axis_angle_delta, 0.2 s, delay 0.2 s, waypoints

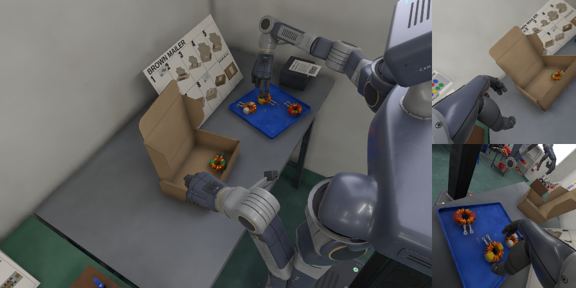R 500 -405 66, 0 1 -100, -26 97 1, 72, tips 15 3 125, 24 91 125, 6 90 125, -10 40 66, -21 39 59. L 396 198 198, 34 -7 -94, -92 20 -34, 60, tips 15 -9 124, 24 -84 125, 6 -85 125, -10 -41 66, -21 -39 60. Base. Camera 100 550 922, 38 -54 -75, -86 -51 -6

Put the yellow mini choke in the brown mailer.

right position: 0.0 -0.1 -0.2; rotation: -0.88 -0.47 0.01 0.5; gripper: 7.3; thumb: 0.0 0.0 0.0; index: 0.0 0.0 0.0; middle: 0.0 0.0 0.0; ring: 0.0 0.0 0.0; little: 0.0 0.0 0.0
left position: 0.0 0.1 0.0; rotation: -0.83 0.34 -0.45 0.4; gripper: 6.0; thumb: 0.0 0.0 0.0; little: 0.0 0.0 0.0
base: 0.0 0.0 0.0
